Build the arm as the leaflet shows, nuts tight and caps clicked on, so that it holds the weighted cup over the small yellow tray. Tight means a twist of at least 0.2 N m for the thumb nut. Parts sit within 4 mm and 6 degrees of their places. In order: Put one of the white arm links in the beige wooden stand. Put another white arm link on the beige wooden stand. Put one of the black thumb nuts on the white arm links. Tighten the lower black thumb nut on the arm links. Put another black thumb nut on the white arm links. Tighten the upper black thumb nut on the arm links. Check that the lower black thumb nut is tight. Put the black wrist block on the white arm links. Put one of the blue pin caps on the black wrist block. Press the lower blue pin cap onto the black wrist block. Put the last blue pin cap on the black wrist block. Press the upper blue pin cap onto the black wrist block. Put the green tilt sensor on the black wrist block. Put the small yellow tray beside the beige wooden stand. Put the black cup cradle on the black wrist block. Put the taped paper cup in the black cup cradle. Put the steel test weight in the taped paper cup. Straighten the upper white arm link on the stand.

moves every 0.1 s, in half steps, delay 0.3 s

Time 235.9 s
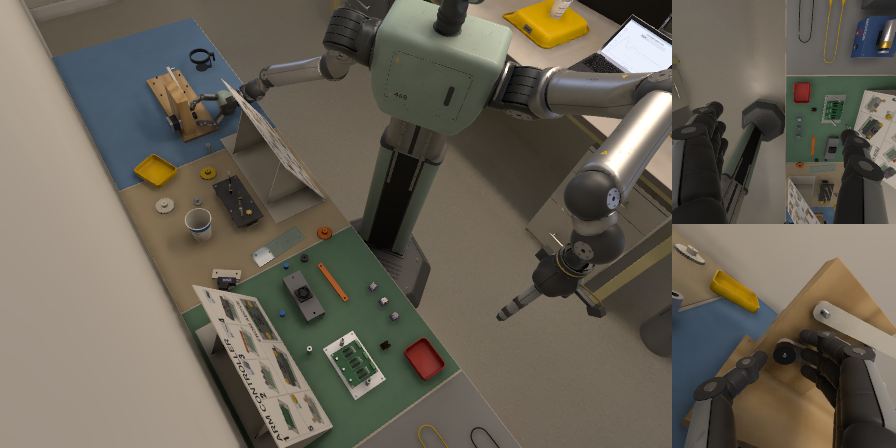C558 R400810552417507445457430557037t500472645i523526647m500526647r477526646e519756567 L619709344500600500413500450126t500576645i523426647m500426647r477426647e658632408

Rt500505500i500495500m500495500r500495500
Rt500505500i500495500m500495500
Rt500505500i500495500m500495500r500495500
R501500498t500501500i500495500m500500499r500495500
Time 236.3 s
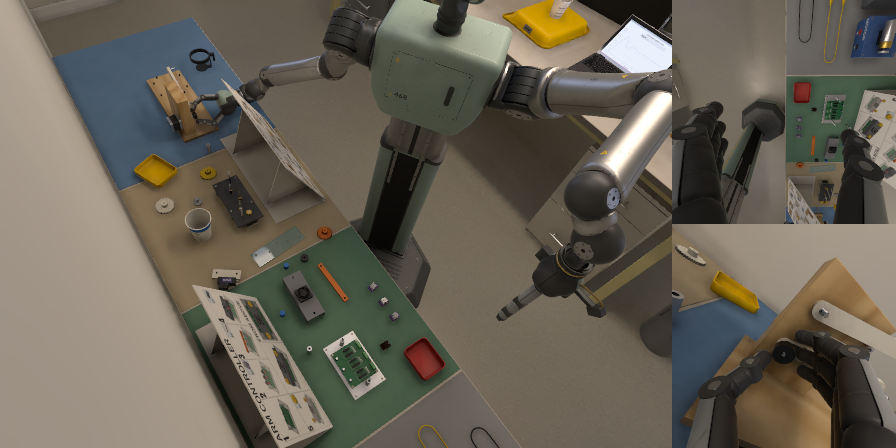C558 R400810553417507445457430557026t500477645i523521647m500521647r477521646e518756567 L619709344500600500413500450126t500576645i523426647m500426647r477426647e658632408

R501502498i500495500m500500499r500495500
R502502497t500499499i500495500r500495500
R503500500i500495500r500495500
Ri500495500m500499500r500495500
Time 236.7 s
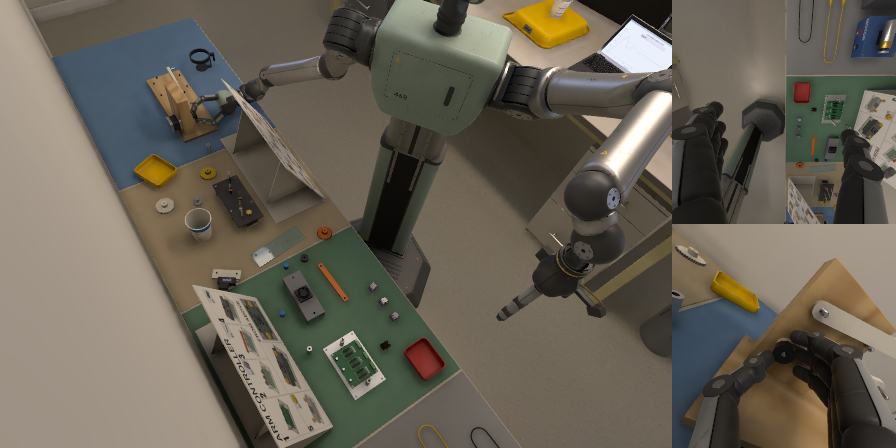C558 R400810553417507445457430556021t500480645i523516647m500519647r477516646e518756567 L619709344500600500413500450126t500576645i523426647m500426647r477426647e658632408

Ri500495500m500499500r500495500
Ri500495500r500495500
Ri500499500r500500499
Rt500510497i500496498m500493498r500496498
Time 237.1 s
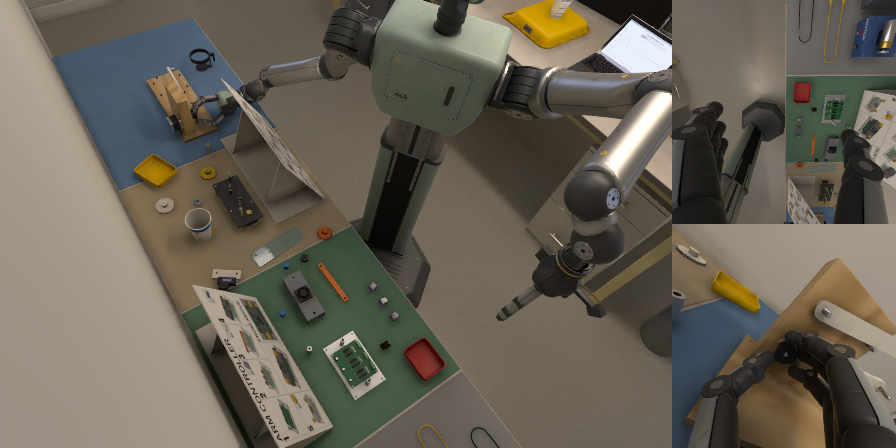C558 R400810552417507445457430557024t500480645i523509647m500521647r477510647e518756567 L619709344500600500413500450126t500576645i523426647m500426647r477426647e658632408

Rt500519492i500492495m500488496r500492496
Rt500524489i500489494m500485495r500489495
Rt500520491r500492496
Ri500494497m500482494r500495497
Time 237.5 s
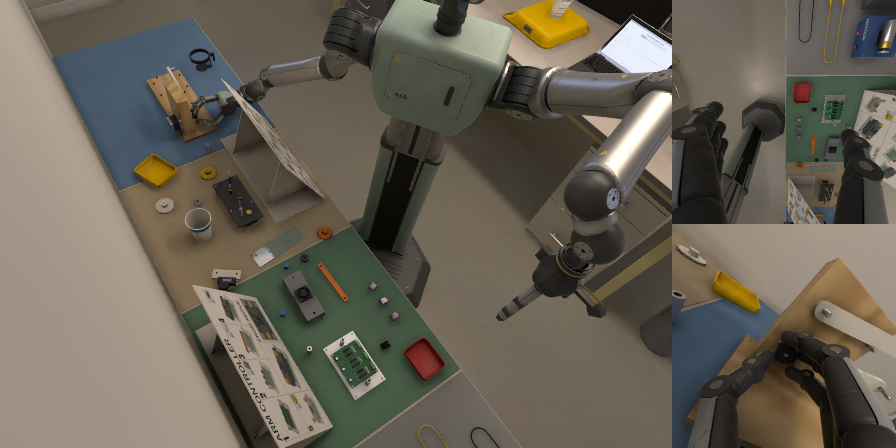C558 R400810552417507445457430557023t500480644i523506647m500521647r477506646e518756567 L619709344500600500413500450126t500576645i523426647m500426647r477426647e658632408

Ri500497499m500481494r500497499
Rm500480494
hold
hold
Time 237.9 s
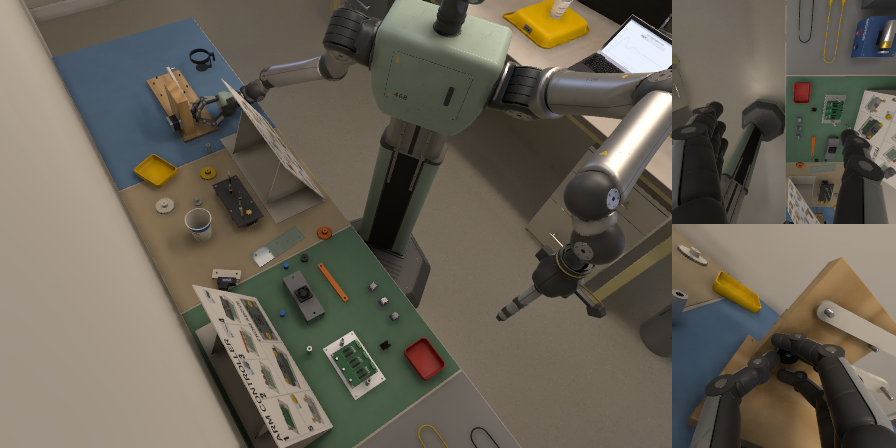C558 R400810552417507445457430557018t500486643i523495641m500522647r477496641e518756567 L619709344500600500413500450126t500576645i523426647m500426647r477426647e658632408

R500496503489502491500i500499500
R500496503475502483500
R500494503464502478500
R500494503464502478500
R499494502478502486500t500518492m500479493
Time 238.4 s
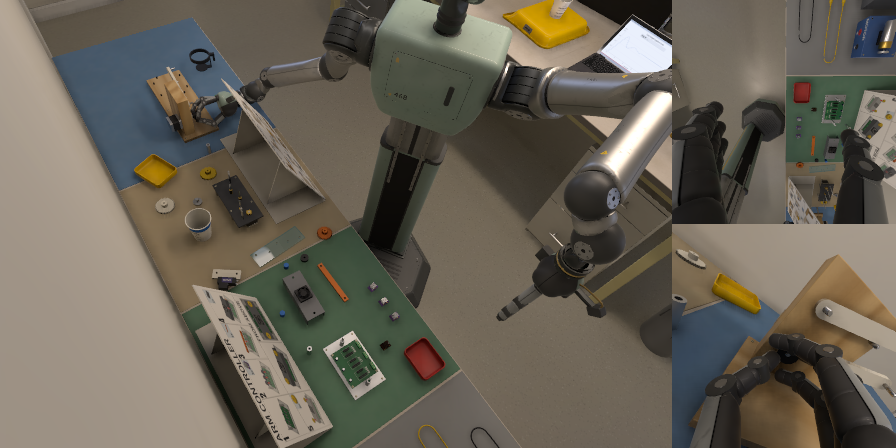C558 R400810552417507445455433559018t500486643i523494641m500522647r477495641e518756566 L619709344500600500413500450126t500576645i523426647m500426647r477426647e658632408

Ri500499500r500499500
R502492501498500499500i500500501
Rt500518491
R500492503496500499500
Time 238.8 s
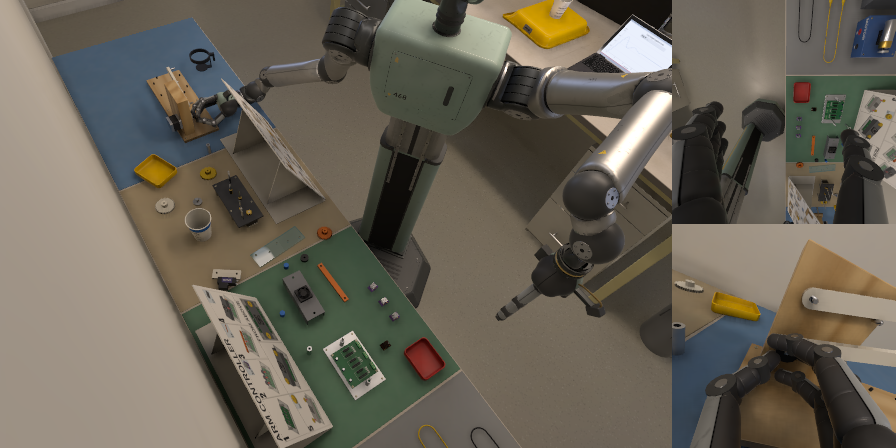C558 R400811552417507445448454572016t500487643i523492640m500521647r477495641e518757565 L619709344500600500413500450126t500576645i523426647m500426647r477426647e658632408

R500490503477502487500
R502490501456504471500
R502488501446504466500
R499486502449504468500i500503501
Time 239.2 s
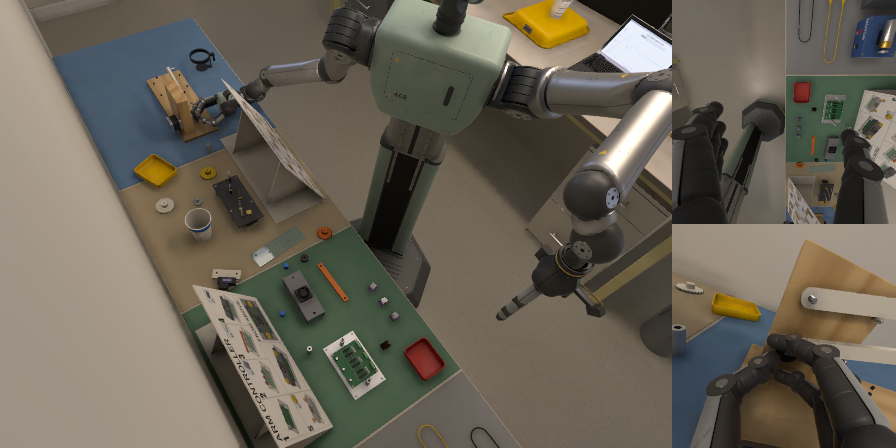C558 R400811552417507445447458574016t500487643i523492641m500521647r477494641e518757565 L619709344500600500413500450126t500576645i523426647m500426647r477426647e658632408

R498486503467504480500i500504502m500481493
R498484503t500519490i500504502m500484494
Ri500505503m500486495
hold
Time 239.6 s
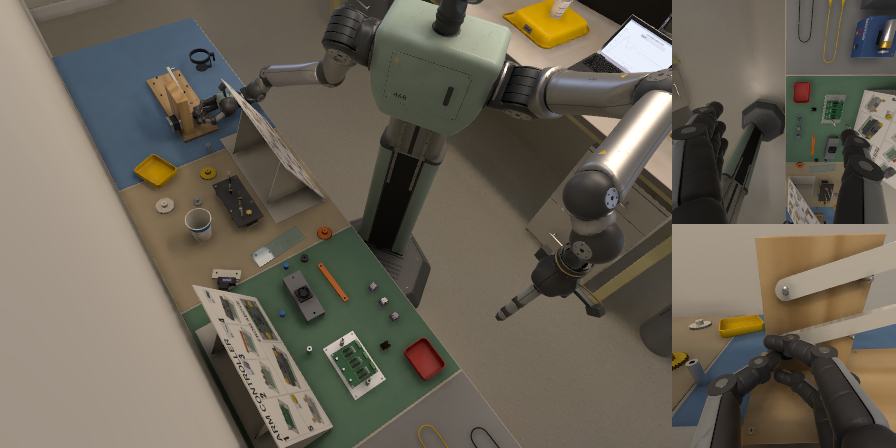C558 R401811552417508445444499583013t500488643i523489638m500519647r477494641e517759562 L618709344500600500413500450126t500576645i523426647m500426647r477426647e658632408

R496482505496500502500
R496482505483502492500
R495482506472502484500
R495480506465504480500
R494478508466504482500t500516492
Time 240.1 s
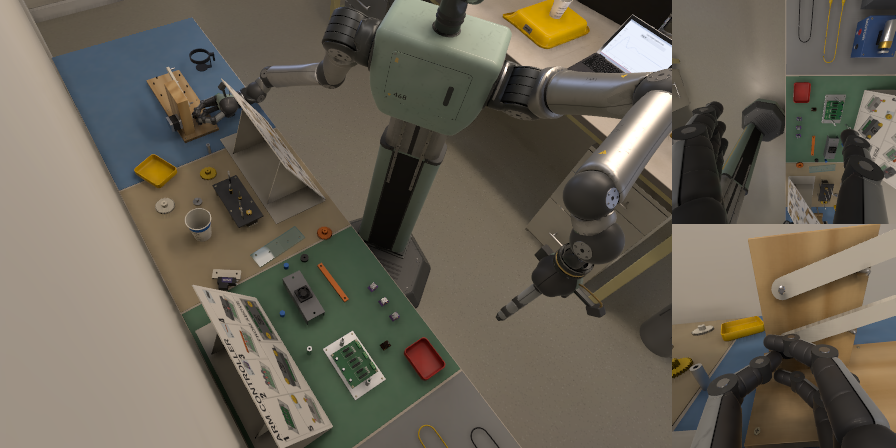C558 R401811551417508445445502583012t500489642i523489638m500519647r477494641e517759562 L619709344500600500413500450126t500576645i523426647m500426647r477426647e659632408

R493478510477502490500
R491480511491502498500
hold
hold
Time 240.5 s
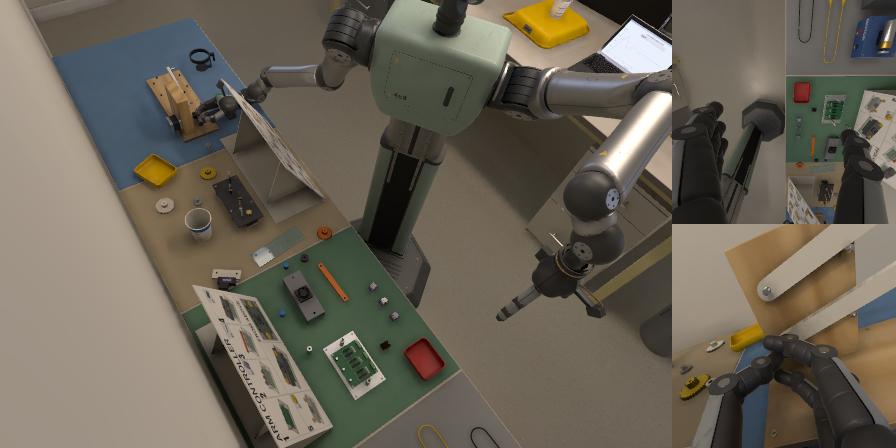C558 R401811551417508445448526582010t500491642i523488638m500518647r477494641e516761560 L619709344500600500413500450126t500576645i523426647m500426647r477426647e659632408

R490480513490502497500
R490480513482502491500
R490482513485502493500
Rm500484494
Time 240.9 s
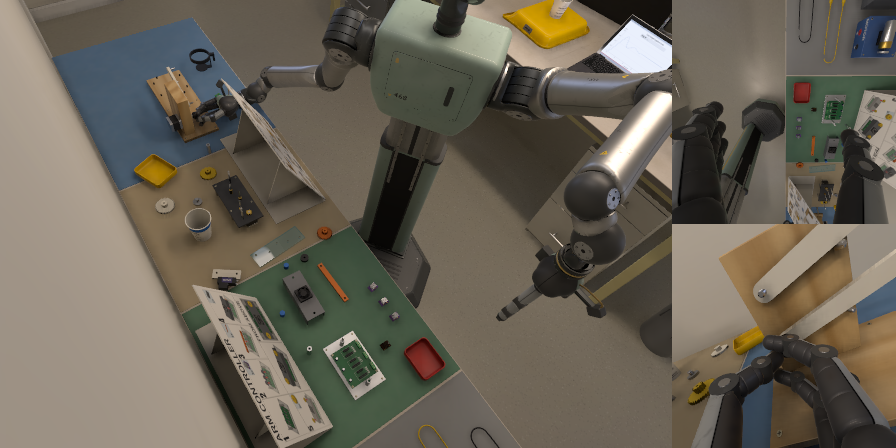C558 R401811551417508444450533580011t500491642i523488638m500519647r477494641e516761560 L619709344500600500413500450126t500576645i523426647m500426647r477426647e659632408

hold
hold
R500500503500500500500
hold
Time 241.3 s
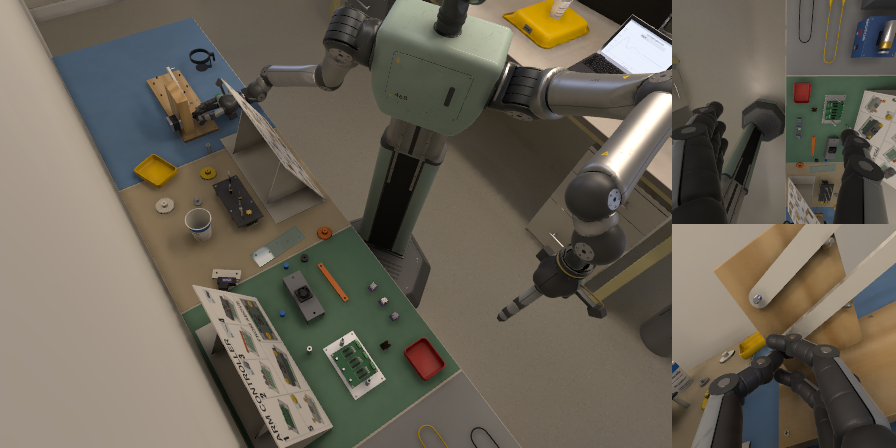C558 R402810551418508444452543576012t500490642i523491640m500520648r477494641e515761560 L619709344500600500413500450126t500576645i523426647m500426647r477426647e659632408

Rt500516492i500500501m500481494r500498500
hold
R502500501500500500500
Ri500499501m500479493
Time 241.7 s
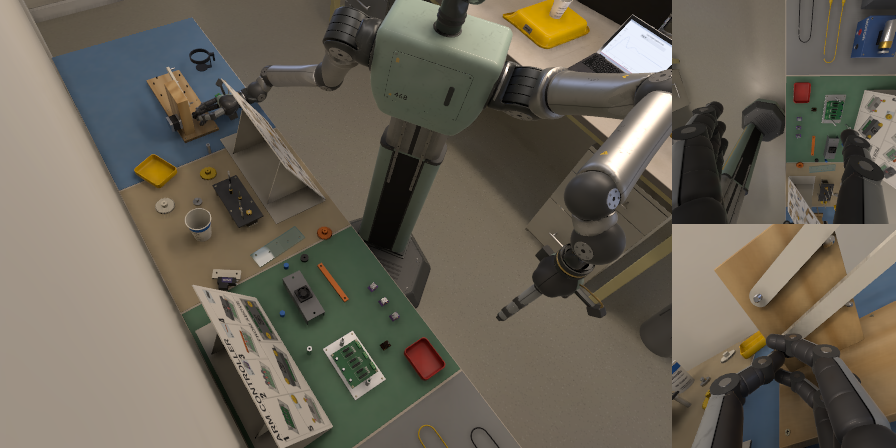C558 R402810551418507443452543576012t500492642i523491640m500521648r477494641e515760560 L619709344500600500413500450126t500576645i523426647m500426647r477426647e658632408

Ri500498500m500477492r500499500
Rt500512494m500479493r500498500
hold
R502500501500500500500m500478492
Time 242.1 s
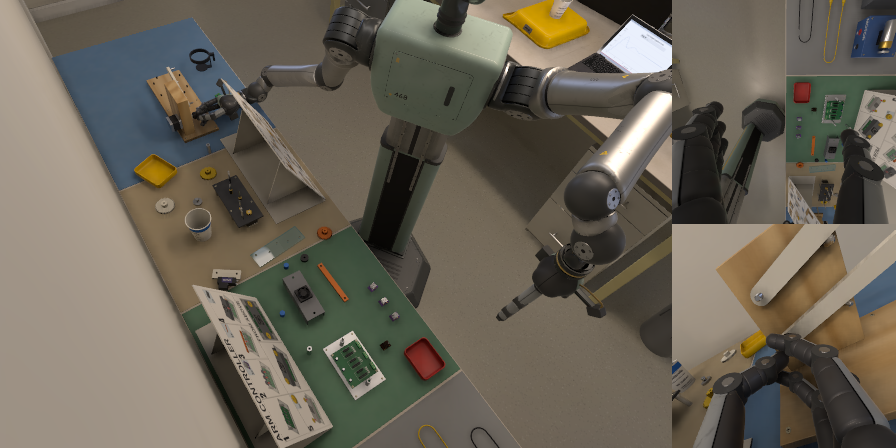C558 R402811551418507443451543576007t500496640i523491641m500521648r477492641e515761560 L619709344500600500413500450126t500576645i523426647m500426647r477426647e658632408

hold
Rt500512494i500499500m500477492r500499500
hold
R496498502t500507496m500486496
R488490509503504502500t500501499i500501500m500497499
R483486512505504504500t500499500m500501500r500501500
R483486509504504505500i500502500r500502500
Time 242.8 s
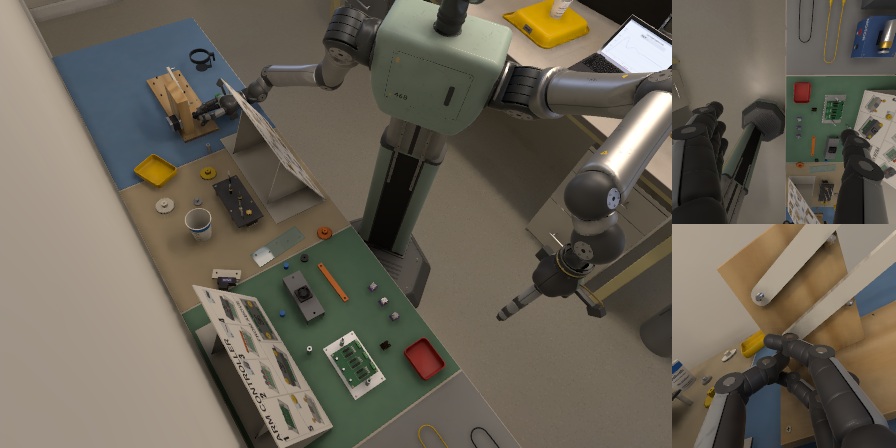C558 R403810551418507443451543576007t500497640i523488640m500522649r477490641e515760560 L619709344500600500413500450126t500576645i523426647m500426647r477426647e658632408

R484486508504502505500t500500499i500502500m500501500
Rt500501499i500502500m500501499r500503500
R484490505502502504500t500498500i500505501m500504500r500505501
R485492503502502504500t500490502i500515503m500505498r500515503
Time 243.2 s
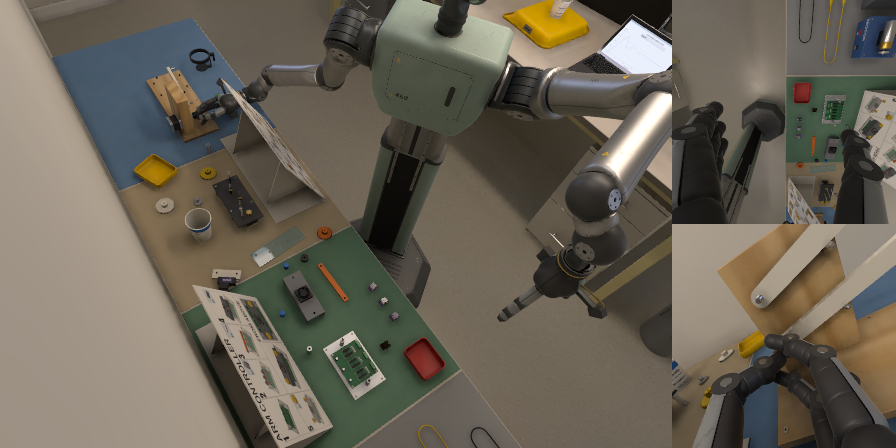C558 R402810551417508444452541577012t500494641i523490640m500523649r477490641e516761560 L619709344500600500413499450126t500576645i523426647m500426647r477426647e658632408

R485492503508502509500t500482504i500522505m500506499r500519504
R485492503524500518500t500474504i500523504m500507498r500522504
R487496500539496528500t500471504i500518503r500522503
R491502498548496532500t500473503i500516502m500503499r500517502
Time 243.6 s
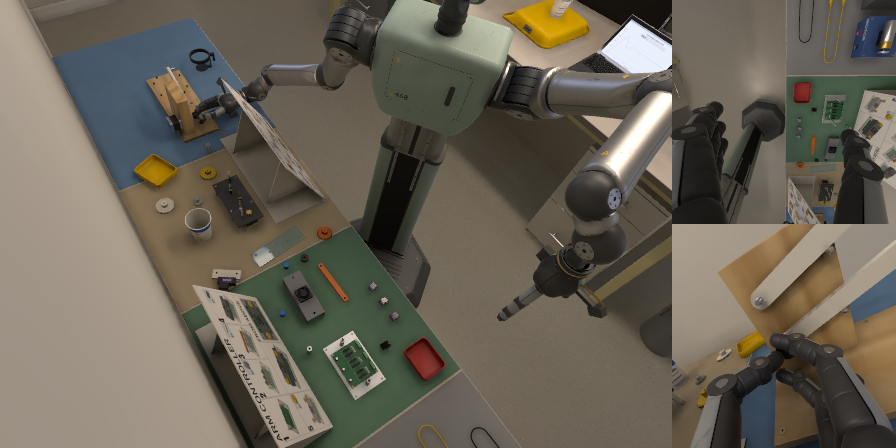C558 R402810552417508445451538578020t500489640i523498642m500527648r477499642e516760560 L619709344500600500413499450126t500576645i523426647m500426647r477426647e658632408

R500504500553496533500t500492501m500500499
R504502501554496534500t500505501i500507501m500498500
R503498502553496536500t500511500i500506501m500497500
R502500504553496536500t500510500i500502500
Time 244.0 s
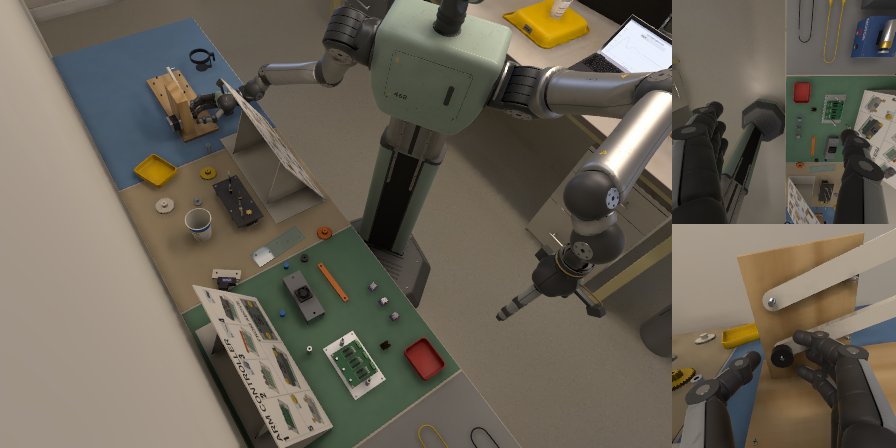C558 R399809552417507445445502583053t500462645i523520646m500532647r477523646e515759562 L619709344500600500413500450126t500576645i523426647m500426647r477426647e658632408

R500500503553496536500i500501500m500497500
R502500501553494536500
R503500502545496530500m500497500
R502498501523498516500
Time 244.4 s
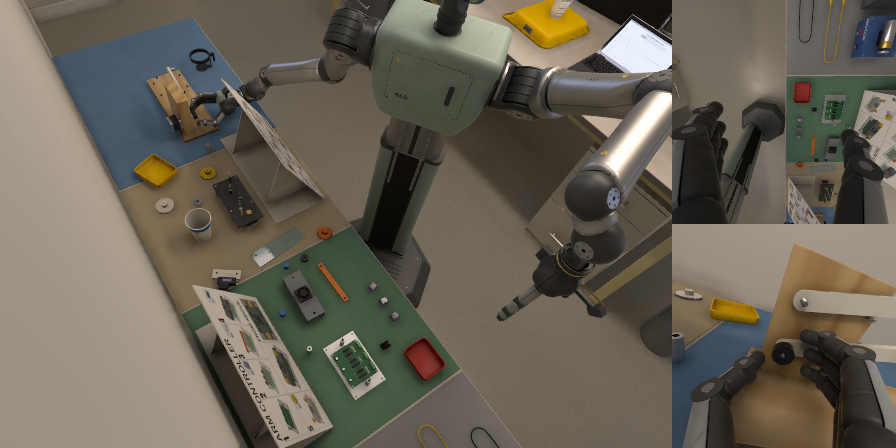C558 R400809553417507445448455573042t500470645i523526647m500530646r477525646e517757565 L619709344500600500413500450126t500576645i523426647m500426647r477426647e658632408

R502498501506500505500
hold
hold
R500498503500500500500t500503500i500497500m500498500r500498500
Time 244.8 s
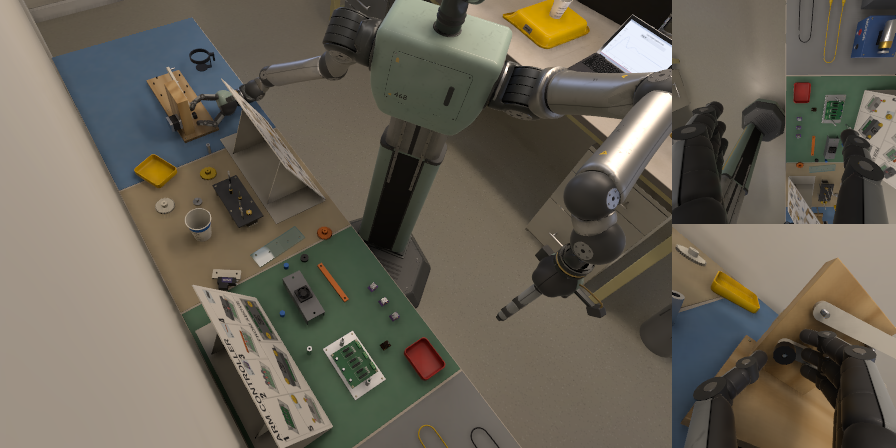C558 R400810553417507445456430556038t500472645i523526646m500527646r477526646e518756567 L619709344500600500413500450126t500576645i523426647m500426647r477426647e658632408

Rt500505500i500495500m500496500r500496500
Rt500505500m500496500r500496500
Rt500505500i500495500m500496500r500496500
Rt500505500i500495500m500496500r500496500
Rt500505500i500495500m500496500r500496500
R503500500t500505500i500495500m500496500r500496500
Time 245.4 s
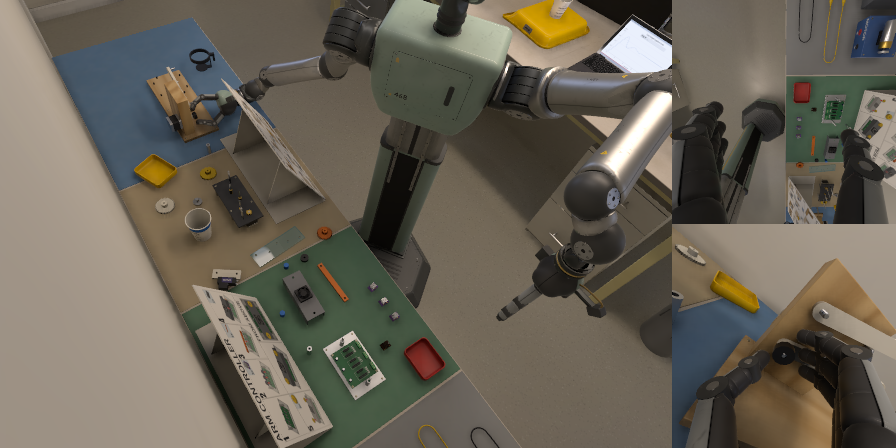C558 R400809553417507445457429556030t500475645i523522646m500524646r477523646e518756567 L619709344500600500413500450126t500576645i523426647m500426647r477426647e658632408

Rt500501500i500495500m500496500r500496500
R503502500i500495500m500501500r500496500
R503502500i500495500r500496500
Ri500495500r500496500
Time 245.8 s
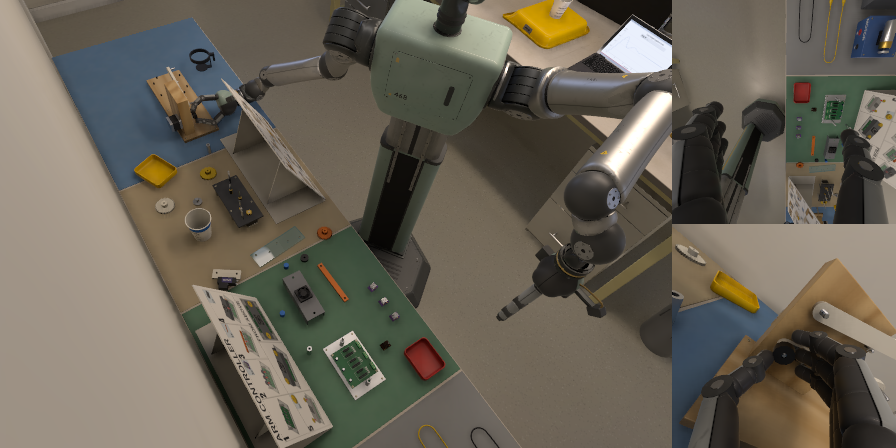C558 R400809553417507445457430556023t500479645i523518646m500520646r477519646e518756567 L619709344500600500413500450126t500576645i523426647m500426647r477426647e658632408

Rt500499500i500495500r500496500
Ri500495500r500496500
Ri500495500m500499500r500496500
Ri500495500r500496500
